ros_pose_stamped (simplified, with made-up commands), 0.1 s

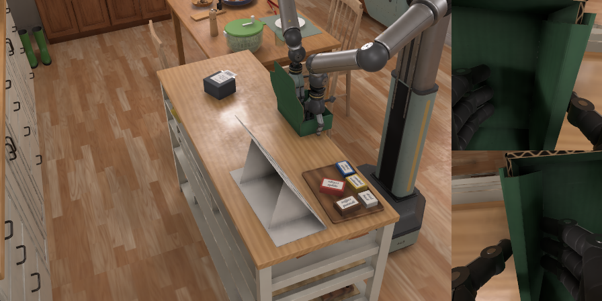R 457 -119 36, 7 1 -100, 2 100 1, 26, tips 0 -22 145, 23 21 147, 0 21 146, -23 21 146. L 464 89 24, 6 2 -100, 1 100 3, 70, tips 0 45 144, 23 -45 147, 0 -43 146, -23 -43 146. Base. Camera 1318 1541 1259, -23 -74 -63, -93 35 -7
right_pose: {position: {x: 0.4573, y: -0.1194, z: 0.0360}, orientation: {x: 0.008, y: 0.999, z: 0.003, w: 0.035}}
right_gripper: {position: 0.0257}
right_thumb: {thumb_x: 0.0000, thumb_y: -0.0222, thumb_z: 0.1450}
right_index: {index_x: 0.0230, index_y: 0.0211, index_z: 0.1469}
right_middle: {middle_x: 0.0000, middle_y: 0.0212, middle_z: 0.1465}
right_ring: {ring_x: -0.0230, ring_y: 0.0209, ring_z: 0.1464}
left_pose: {position: {x: 0.4635, y: 0.0890, z: 0.0236}, orientation: {x: 0.006, y: 0.999, z: 0.013, w: 0.030}}
left_gripper: {position: 0.0701}
left_thumb: {thumb_x: 0.0000, thumb_y: 0.0449, thumb_z: 0.1444}
left_index: {index_x: 0.0230, index_y: -0.0453, index_z: 0.1470}
left_middle: {middle_x: 0.0000, middle_y: -0.0429, middle_z: 0.1463}
left_ring: {ring_x: -0.0230, ring_y: -0.0428, ring_z: 0.1465}
base: {forward: 0.0000, left: 0.0000, turn_left: 0.000}

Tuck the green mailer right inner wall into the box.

right_pose: {position: {x: 0.4569, y: -0.1226, z: 0.0329}, orientation: {x: 0.008, y: 0.999, z: 0.005, w: 0.034}}
right_gripper: {position: 0.0240}
right_thumb: {thumb_x: 0.0000, thumb_y: -0.0192, thumb_z: 0.1450}
right_index: {index_x: 0.0230, index_y: 0.0184, index_z: 0.1464}
right_middle: {middle_x: 0.0000, middle_y: 0.0213, middle_z: 0.1475}
right_ring: {ring_x: -0.0230, ring_y: 0.0210, ring_z: 0.1464}
left_pose: {position: {x: 0.4632, y: 0.0926, z: 0.0172}, orientation: {x: 0.008, y: 0.999, z: 0.027, w: 0.035}}
left_gripper: {position: 0.0708}
left_thumb: {thumb_x: 0.0000, thumb_y: 0.0452, thumb_z: 0.1444}
left_index: {index_x: 0.0230, index_y: -0.0368, index_z: 0.1479}
left_middle: {middle_x: 0.0000, middle_y: -0.0433, middle_z: 0.1463}
left_ring: {ring_x: -0.0230, ring_y: -0.0432, ring_z: 0.1465}
base: {forward: 0.0001, left: -0.0001, turn_left: 0.000}
